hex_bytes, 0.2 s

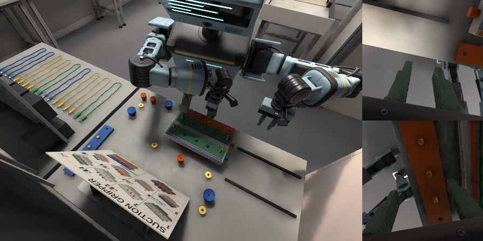R 172 648 511, -1 100 -1, -48 -1 -88, 68. L 370 571 391, 0 100 0, -87 0 49, 30. Base. Camera 729, 3 82 58, 100 -3 0

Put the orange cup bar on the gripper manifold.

7FD7F483C800800800612800800800800800800B9D800800800
